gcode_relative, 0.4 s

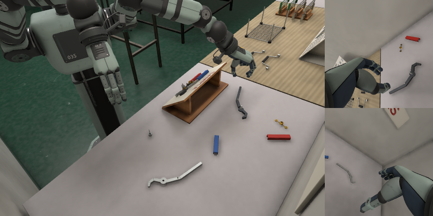R 550 71 330, 0 0 -100, 100 0 0, 81, tips 13 -10 103, 18 89 104, 3 89 105, -11 90 102. L 476 533 153, -6 7 -100, -51 -86 -3, 35, tips 13 -17 105, 20 -64 105, 5 -64 106, -8 -34 56. Base. Camera 1021 40 675, -69 21 -69, 38 92 -11

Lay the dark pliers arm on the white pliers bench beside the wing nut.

T2 G91 G1 X6.3 Y9.8 Z-55.2 A0.8 B0.4 C6.5 S19.0
T2 M100 (thumb) 0.5 -10.5 -2.4
T2 M100 (index) -0.5 6.7 -1.0
T2 M100 (middle) 0.0 6.4 -2.0
T2 M100 (ring) -0.8 0.0 -1.6
